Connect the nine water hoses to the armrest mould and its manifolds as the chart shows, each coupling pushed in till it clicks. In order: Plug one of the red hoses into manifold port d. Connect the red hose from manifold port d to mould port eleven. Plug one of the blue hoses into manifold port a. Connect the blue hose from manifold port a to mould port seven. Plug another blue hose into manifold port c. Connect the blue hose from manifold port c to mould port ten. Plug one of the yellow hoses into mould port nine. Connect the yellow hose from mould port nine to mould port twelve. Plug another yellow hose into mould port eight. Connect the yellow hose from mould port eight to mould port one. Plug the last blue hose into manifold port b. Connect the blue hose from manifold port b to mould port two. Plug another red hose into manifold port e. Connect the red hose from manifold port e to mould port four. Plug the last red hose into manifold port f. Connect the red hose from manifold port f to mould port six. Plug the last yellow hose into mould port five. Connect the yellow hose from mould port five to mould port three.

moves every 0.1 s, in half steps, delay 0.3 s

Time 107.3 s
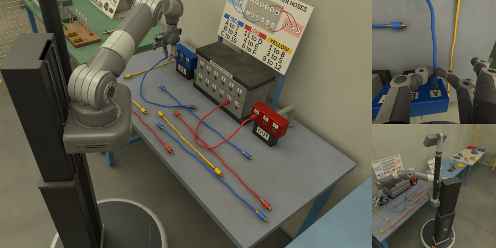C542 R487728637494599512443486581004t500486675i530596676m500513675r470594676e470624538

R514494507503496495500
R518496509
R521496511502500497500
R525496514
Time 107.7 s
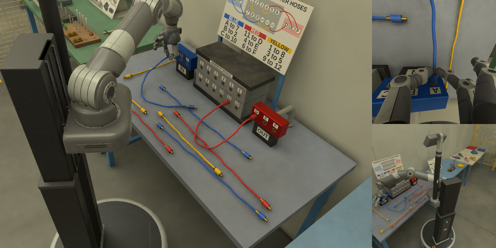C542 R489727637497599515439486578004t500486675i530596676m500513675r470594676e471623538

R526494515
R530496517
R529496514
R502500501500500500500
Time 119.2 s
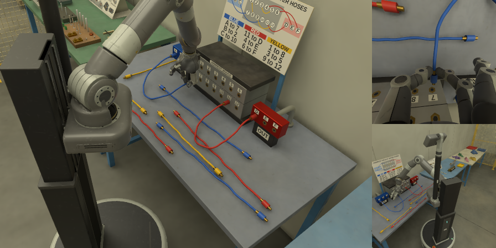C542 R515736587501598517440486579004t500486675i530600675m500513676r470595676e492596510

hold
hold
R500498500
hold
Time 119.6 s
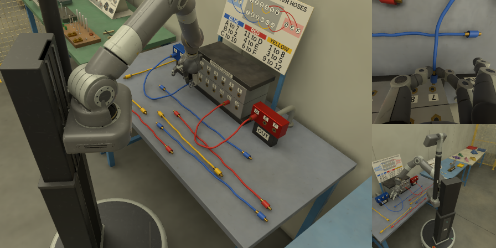C542 R516737588501598518440486579004t500486675i530600675m500513676r470595676e493598510

hold
R500500500
hold
R499500502
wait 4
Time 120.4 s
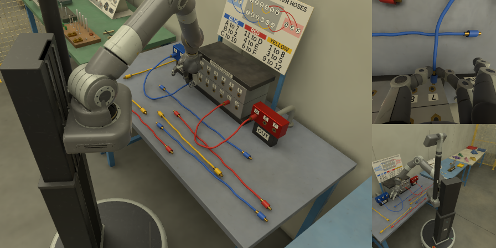C542 R516736588501598518440486579004t500486675i530600675m500513676r470595676e492598511

R505500503501502498500
R508500505501504498500
R510500507501504498500
R508500505
R508500505501502498500
R508500505501502498500
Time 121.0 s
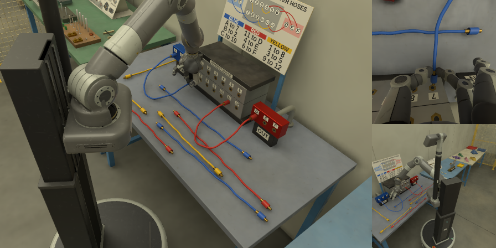C542 R517737589502598518442486580004t500486675i530600675m500513676r470595676e492598511

R508498505501502498500
R507498507
R507500507502498497500
R507500507503496495500
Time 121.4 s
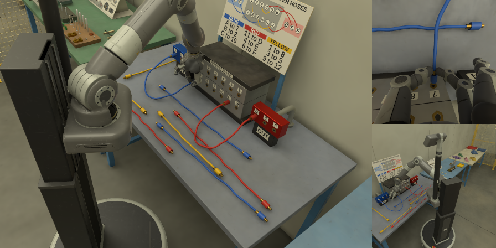C542 R519737590504598519443487581004t500486675i530600675m500513676r470595676e492599512

R508498505505494496500
R510498507505494496500
R511498509503494495500
R513498513503496495500
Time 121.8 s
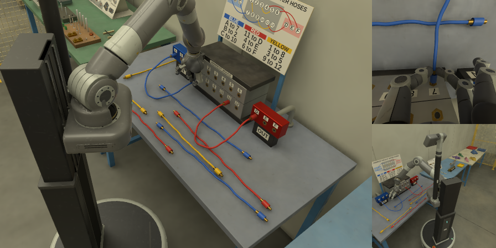C542 R521737592505598521441486580004t500486675i530600675m500513676r470595676e492599512

R514498512
R516496513
R519496515
R521496519
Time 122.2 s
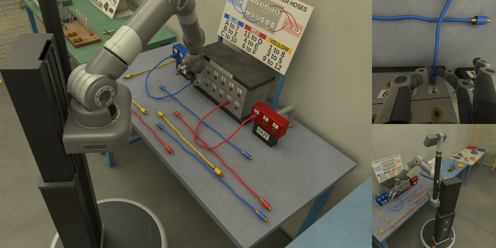C542 R522737592507597522439487578004t500485675i530600675m500513676r470595676e492600512

R523496520
R521496519
R525496521
R502502504500500500500
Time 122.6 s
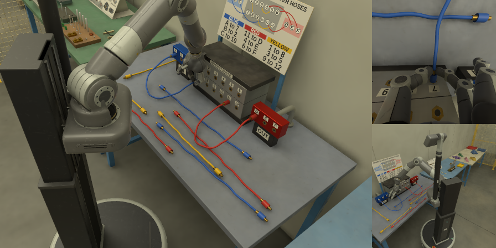C542 R523737593506597522439487578004t500485675i530600675m500513676r470595676e493601512

hold
hold
hold
R505502503
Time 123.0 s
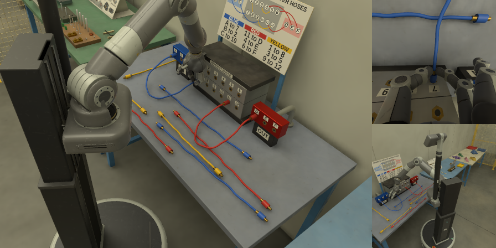C542 R523737593506598521439487578004t500486675i530600675m500513676r470595676e493601512

hold
hold
R502500501
R498500499
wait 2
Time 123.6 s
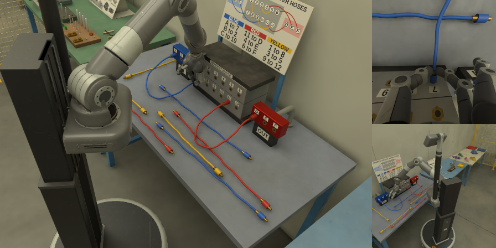C542 R523737593506597522439487578004t500486675i530600675m500513676r470595676e493600512

R497500498t500524487i500502499m500465480r500501499
R497498498t500511494i500511493m500481491r500512494
Rt500495499i500514491m500502499r500520488
R495494497t500488501i500520485m500512502r500522486
R490486493t500488501i500514489m500514502r500518487
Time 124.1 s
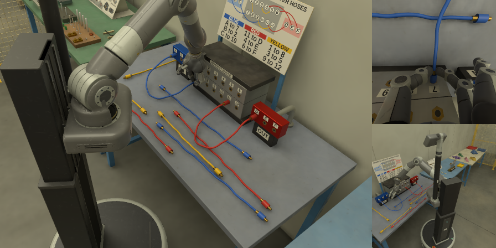C542 R523737593506597522439487578005t500485675i530603673m500513676r470598675e493600512

R489476491500498500500t500490501i500511491m500511502r500512491
R483466489497486501500t500496500m500504500
R480458487496474499500
R476460489494466501500m500499500
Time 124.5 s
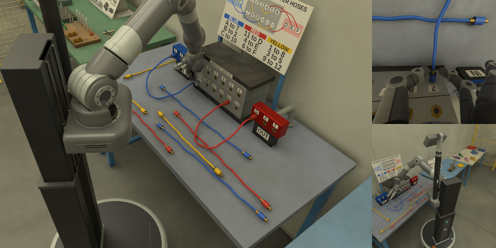C542 R521734592506597522438487578028t500474676i530622659m500525678r470622659e492597511

R472464496494464501500
R470474502494464501500
R468480505496464499500
R467484507496464499500
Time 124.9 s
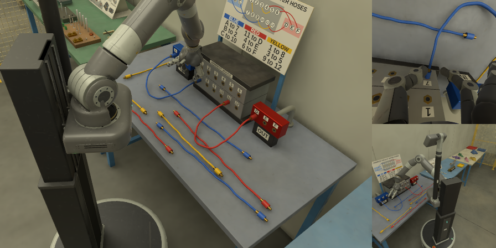C542 R516726590502598520422489561029t500473676i530624657m500525678r470625657e492592505

R467486507494464498500
R467492507494464498500
R466496509496464499500
R467498507497464498500
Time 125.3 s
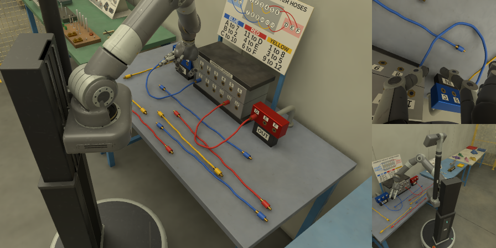C542 R508722591498599516408492537029t500473676i530624657m500525678r470625657e492592505

R467498507497464498500
R467500507495464497500
R467502507495464497500
R467508507497464498500
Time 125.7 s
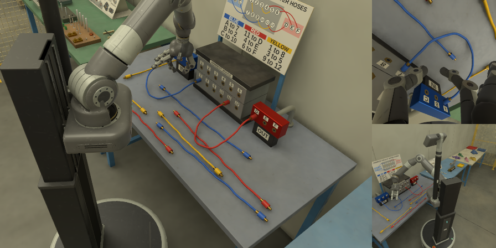C542 R501721593495599512401494510029t500473676i530624657m500525678r470625657e492593506

R470514506498466496500
R472522506498464496500
R472526506498464496500
R474530507498464496500
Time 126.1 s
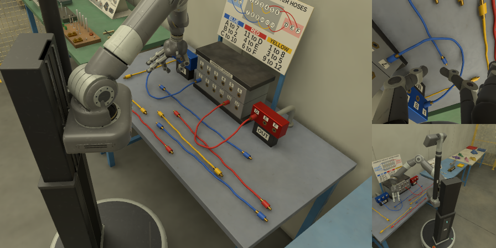C542 R494723594495600507402497483029t500473676i530624657m500525678r470625657e491595510

R475532505498464496500
R476536504499464494500
R476542504499466494500
R482548502499476497500
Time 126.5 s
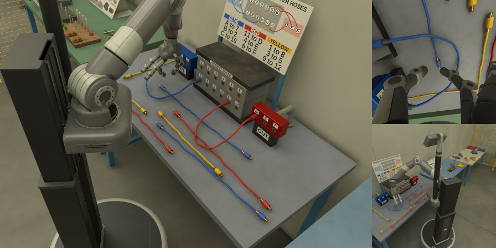C542 R488729595497600504410499456029t500473676i530624657m500525678r470625657e490600514

R489550502499486497500
R494538501501494498500
R497524501
R501512498
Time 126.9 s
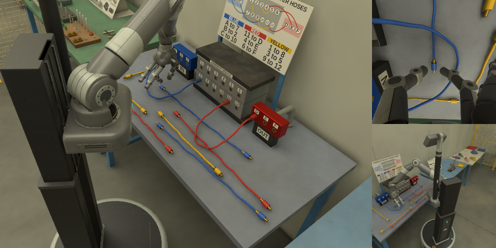C542 R484740596499600503421501439029t500473676i530624657m500525678r470625657e490606519

hold
R500498500500500500500
hold
hold
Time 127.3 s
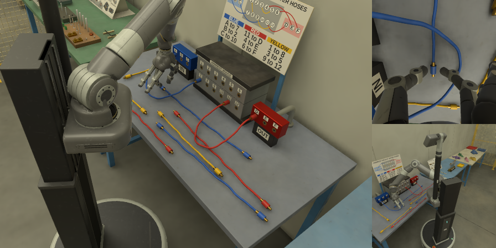C542 R484743596499600503421501439029t500473676i530624657m500525678r470625657e490608520

hold
R500510500500498500500
R500520500500496500500
R500528500500496500500
R501534498502496501500
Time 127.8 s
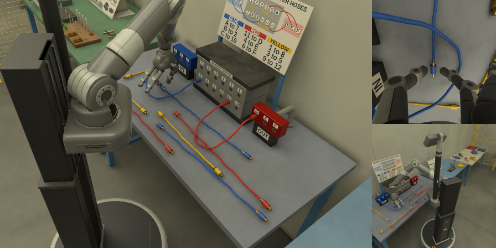C542 R484743596499600503421501439029t500473676i530624657m500525678r470625657e490609521

R501532498
R500524500
R498516499
R500508500
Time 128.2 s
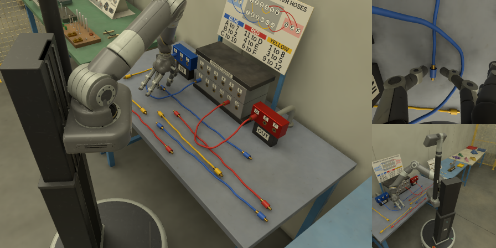C542 R484750596498600504423501436029t500473676i530624657m500525678r470625657e491613522

hold
hold
R501504498501500498500t500504500m500496500
R501504498502500497500
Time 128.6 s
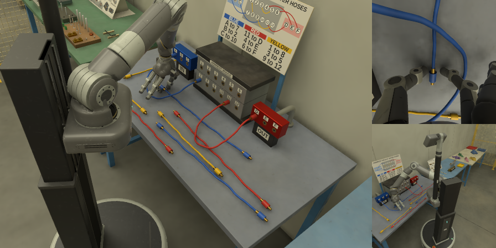C542 R484752596498600504423501436029t500473676i530624657m500525678r470625657e491615523

R501504498503500495500t500504500
R501506498504500493500t500504500m500496500
R501506498506500494500t500504500
R503508499506500494500t500504500m500497501
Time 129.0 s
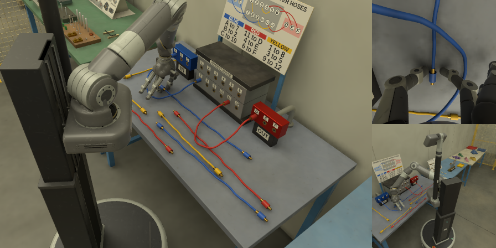C542 R484753596500600505423503436023t500476676i530624657m500522677r470625657e490614523

Rt500504500m500497501
Rt500504500
R503508499t500504500m500497501
Rt500501500m500501501
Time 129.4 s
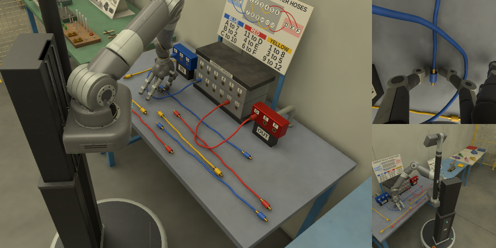C542 R483753596503600508423508436016t500480676i530624657m500519677r470625657e488611523

Rt500509496i500497503m500486495r500497503
Rt500519491i500493506m500472487r500493506
Rt500525487m500464480r500493506
Rt500525487i500492506m500465480r500492506
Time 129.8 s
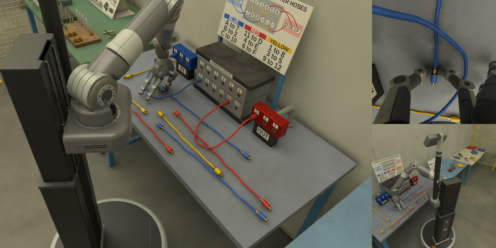C542 R483753596503600508423508436012t500483676i530624657m500517677r470625657e488611523

R501500498t500524488i500492506m500466481r500492506
R503484499494500506500i500492506r500492506
R501464503491500511500i500492505r500492505
R487444516495506511500i500492505r500492505
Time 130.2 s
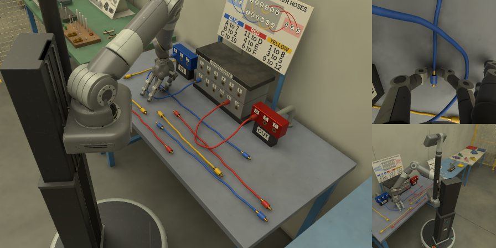C542 R484753596504600508423508436004t500485674i530616664m500513675r470616664e488611524

R469436530502514508500i500492505r500493504
R448444550507522507500i500492505r500492504
R435460563510528507500
R431472570513532506500r500494503
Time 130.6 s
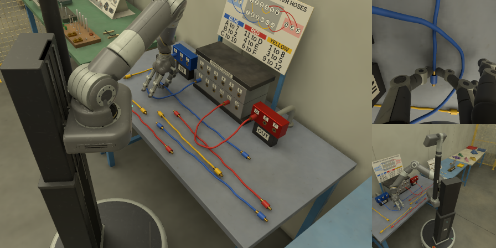C542 R482744598497600505421501439004t500485674i530606671m500513675r470606671e489609521

R427476572514532507500r500494503
R426478569514532507500
R426480569514532504500
R425482571515532503500
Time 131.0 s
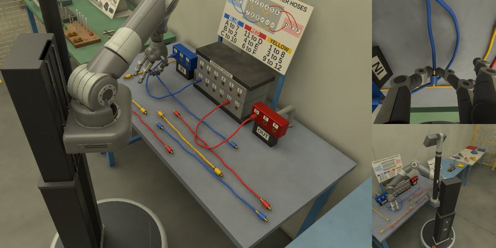C542 R468736612495599514410501457004t500485674i530600675m500513675r470599675e481607526

R425482571515532503500
R427480567515532503500
R430478567516532501500
R434474564514534500500
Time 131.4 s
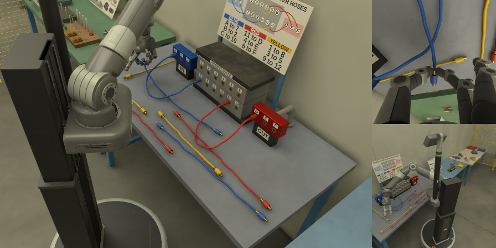C542 R451732628496597525402501481004t500485674i530599675m500513675r470595676e467608532

R439472561513534499500
R448466554511534498500
R455458547508536498500
R468450539507536500500
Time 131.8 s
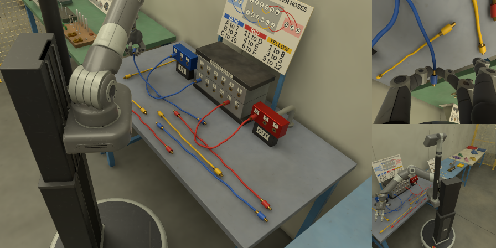C542 R436727643503594535400500507004t500486674i530599675m500513675r470595676e450609538

R481444528504536501500
R505432510499536502500
R523422494495534504500
R541420477493530507500
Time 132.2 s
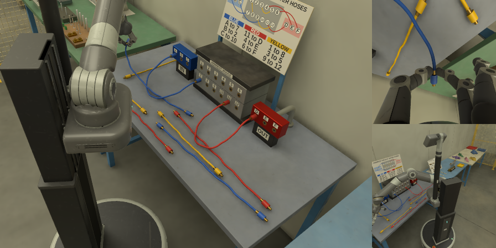C542 R428717653513592538406499534004t500486674i530599675m500513675r470595676e437610540

R557424463491526511500
R567434453490522512500
R571448442488520514500
R574470434487514516500
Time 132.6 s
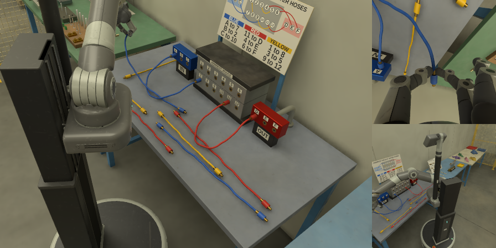C542 R434701650517594530417497556004t500486674i530599675m500513675r470595676e438603536

R576490428486508517500
R575514425486502517500
R571532424487498516500
R569544428488498514500
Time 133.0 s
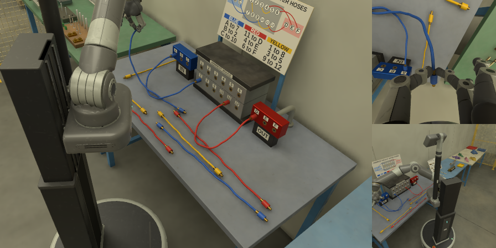C542 R449691637510597521426493567004t500486674i530599675m500513675r470595676e450592528

R567548434491500513500
R570554440495504511500
R573558447496508509500
R573564457498512506500
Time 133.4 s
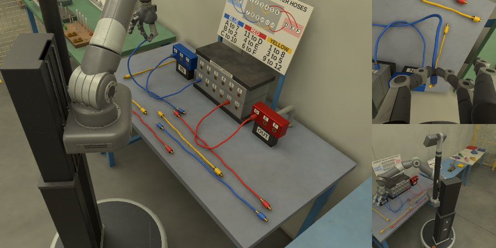C542 R464698621499599513427490567004t500486674i530599675m500513675r470595676e464589521

R572568466499516504500
R573568476502518501500
R574566486502516501500
R564554501502510501500
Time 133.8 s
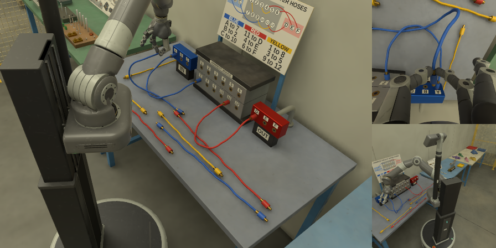C542 R480712611494599512432487572004t500486674i530599675m500513675r470595676e475593519

R551540517
R534524517501502498500
R518514512
R508504505
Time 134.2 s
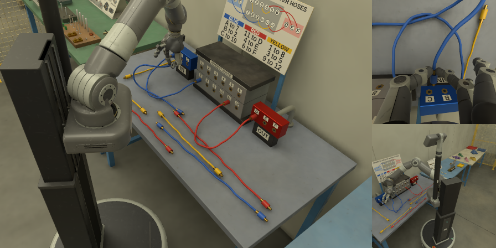C542 R495725610494599513440486579004t500486674i530599675m500513675r470595676e482602521

hold
hold
hold
hold
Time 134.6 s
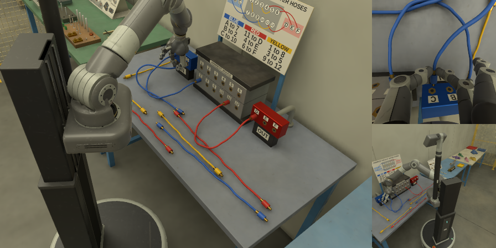C542 R499728612495599513440486579004t500486674i530599675m500513675r470595676e483605523

R500500500
R503500502501500498500
R507500504501502498500
R508500505501504498500
